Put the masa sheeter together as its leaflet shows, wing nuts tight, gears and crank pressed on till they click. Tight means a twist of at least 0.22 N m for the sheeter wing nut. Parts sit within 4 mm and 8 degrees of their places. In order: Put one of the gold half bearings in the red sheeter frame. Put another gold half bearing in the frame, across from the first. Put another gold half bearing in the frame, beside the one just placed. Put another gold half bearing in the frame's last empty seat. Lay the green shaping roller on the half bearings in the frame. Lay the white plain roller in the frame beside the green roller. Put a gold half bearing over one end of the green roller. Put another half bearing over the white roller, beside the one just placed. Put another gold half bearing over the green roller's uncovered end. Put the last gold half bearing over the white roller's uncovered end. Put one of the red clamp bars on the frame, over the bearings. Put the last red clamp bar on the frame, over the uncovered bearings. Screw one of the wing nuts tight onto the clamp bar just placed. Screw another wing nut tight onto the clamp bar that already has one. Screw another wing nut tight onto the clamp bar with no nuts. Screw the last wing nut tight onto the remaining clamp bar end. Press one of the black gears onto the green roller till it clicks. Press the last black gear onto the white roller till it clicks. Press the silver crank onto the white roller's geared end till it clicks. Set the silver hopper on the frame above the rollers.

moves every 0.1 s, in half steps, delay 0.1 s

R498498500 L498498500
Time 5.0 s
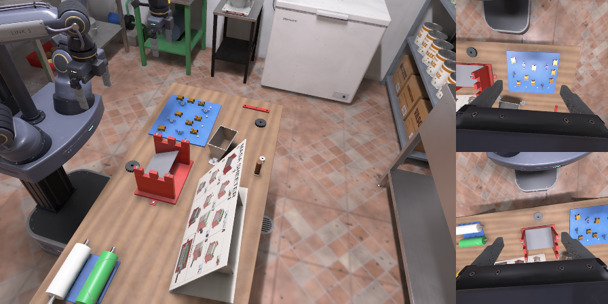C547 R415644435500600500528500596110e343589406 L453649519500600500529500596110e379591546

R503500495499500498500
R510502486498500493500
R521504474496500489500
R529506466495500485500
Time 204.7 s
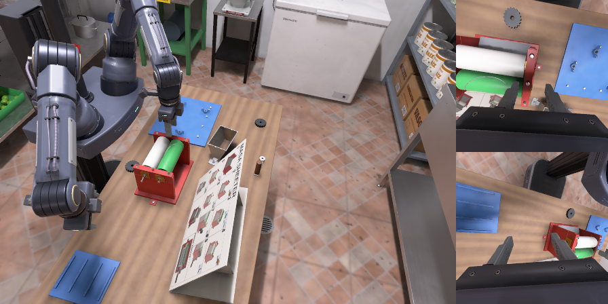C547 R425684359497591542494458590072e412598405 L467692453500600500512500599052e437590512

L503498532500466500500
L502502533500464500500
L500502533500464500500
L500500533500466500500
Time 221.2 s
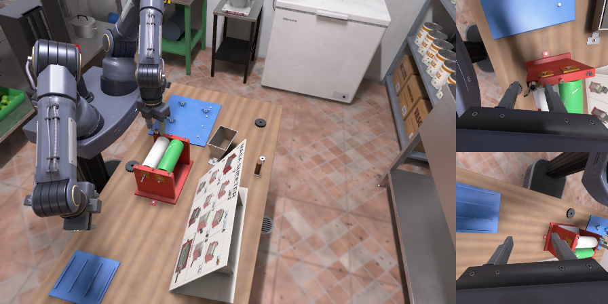C547 R425684359497591542494458590072e412598405 L452695453500600500594500466049e446592518

L500498502500396500500
L499500504500394500500
L499500504500396500500
L500498502500394500500
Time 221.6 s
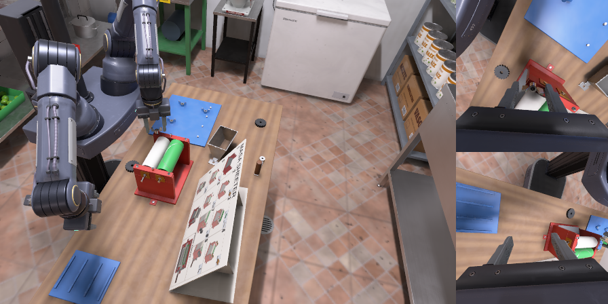C547 R425684359497591542494458590072e412598405 L452695453500600500591500541049e440589515

L498498501500394500500
L498498501500396500500
L499498504500396500500
L500498502500396498500
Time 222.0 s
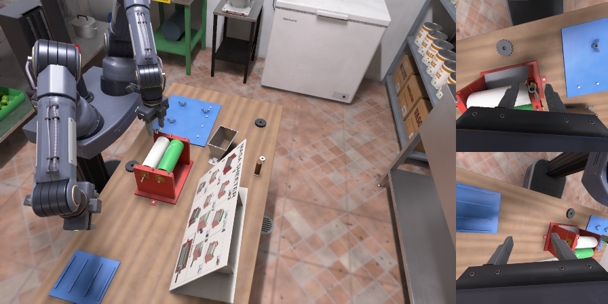C547 R425684359497591542494458590072e412598405 L452695453500600500535500594049e432588512

L498500501500394500500
L498498501498396500500
L499498504500396500500
L499500504500394500500
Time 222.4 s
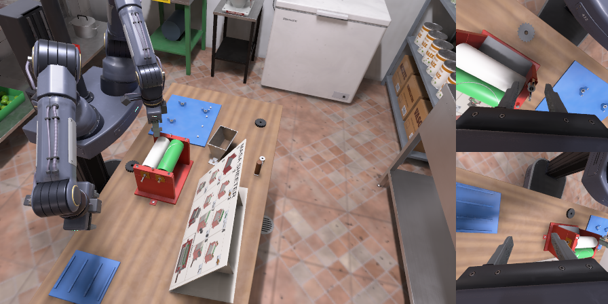C547 R425684359497591542494458590072e412598405 L452695453500600500458500591049e424587508

L500500502500396500500
L500498502500396500500
L500498502500394498500
L499498504500398498500
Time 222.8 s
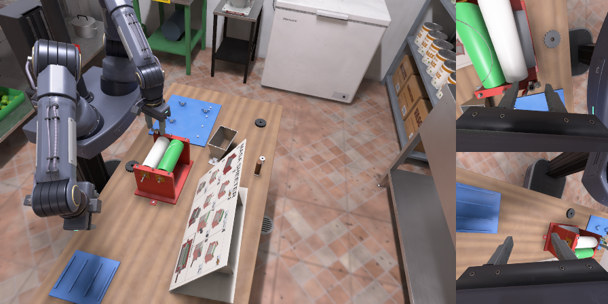C547 R425684359497591542494458590072e412598405 L452695453500600500406500534049e416588503

L497498503500422500500
L497500503500444500500
L500500502498472500500
hold
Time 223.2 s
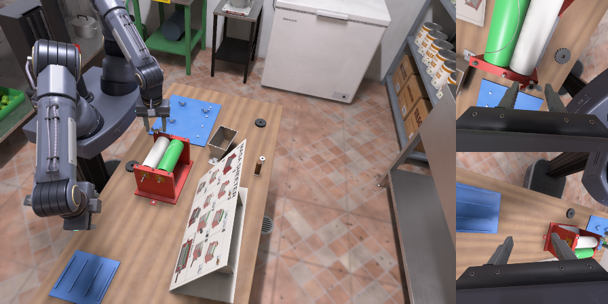C547 R425684359497591542494458590072e412598405 L452695453500600500400500491049e411589500

L500498502500500500500
L500498502500500500479
hold
hold
hold
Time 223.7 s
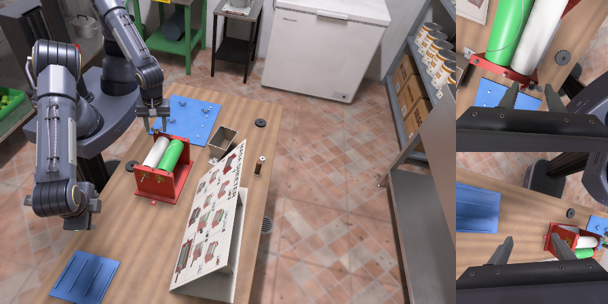C547 R425684359497591542494458590072e412598405 L452695453500600500400500490049e411589500

hold
hold
hold
hold
L495498503500506500500
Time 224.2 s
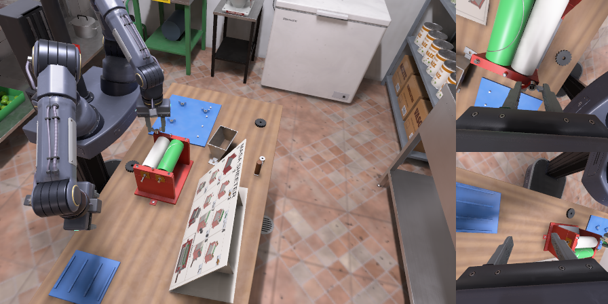C547 R425684359497591542494458590072e412598405 L453695453500600500400500490039e411589500

L495500503500522500500
L495500503500544500500
L495500503500570500500
L495502503500586500500
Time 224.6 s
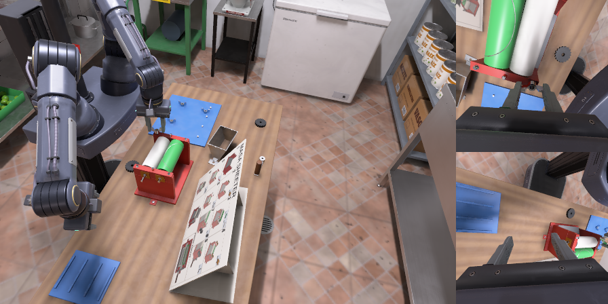C547 R425684359497591542494458590072e412598405 L453695453500600500401500513039e415588502

L495500503500594500500
L495500503500596500500
L495500503500594500500
L495502503500598500500
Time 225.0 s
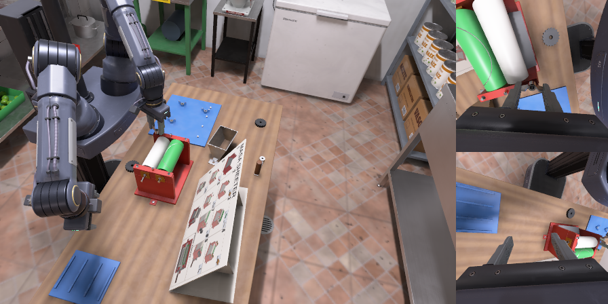C547 R425684359497591542494458590072e412598405 L453695453500600500432500573039e422587506

L495502503500598500500
L495500503500594500500
L495500505500594500500
L495500505500594500500
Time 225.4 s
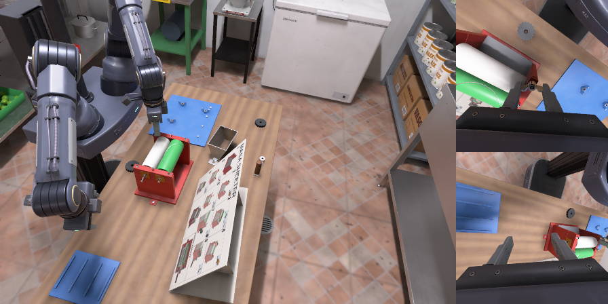C547 R425684359497591542494458590072e412598405 L453695453500600500496500600039e429587510

L495500505502596500500
L495502505502596500500
L495502505502596500500
L495500505502596500500
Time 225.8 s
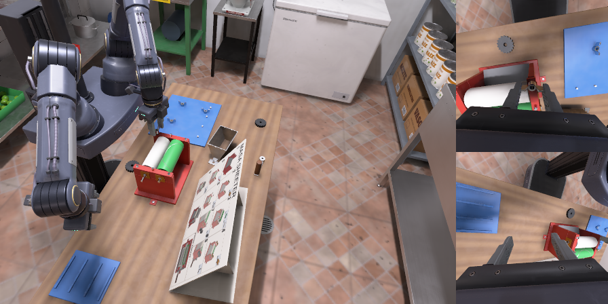C547 R425684359497591542494458590072e412598405 L453695453501600500561500579039e436588513

L495500505502596500500
L495500505502596500500
L495502505502596500500
L494502507502594500500
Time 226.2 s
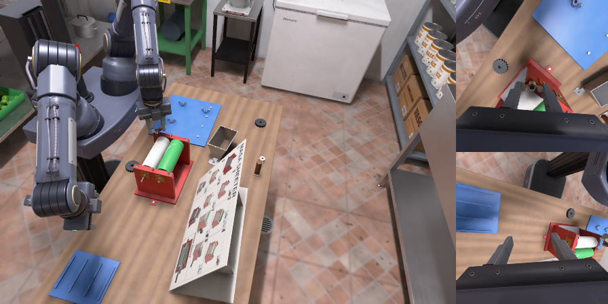C547 R425684359497591542494458590072e412598405 L453695452500600500598500520039e443591516

L496502507502594500500
L497500505502596500500
L497500505502596500500
L497502505500596500500
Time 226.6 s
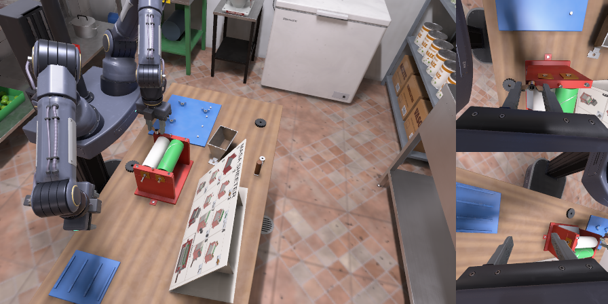C547 R425684359497591542494458590072e412598405 L453695452500600500588500452039e449593519

L497502505500596500500
L497502505502594500500
L497502505500596500500
L497500505500594500500
